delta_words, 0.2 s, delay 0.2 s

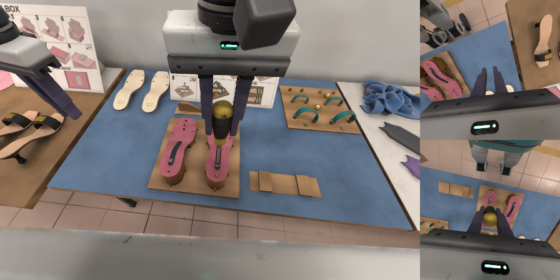R 20 227 189, 0 100 0, -100 0 6, 33. L -343 286 285, 0 100 0, -95 0 31, 19. Head 3 55. Camera 466, 0 82 58, 100 0 0

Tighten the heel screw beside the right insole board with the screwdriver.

R down 5 tipaway 0 close 32 L right 0
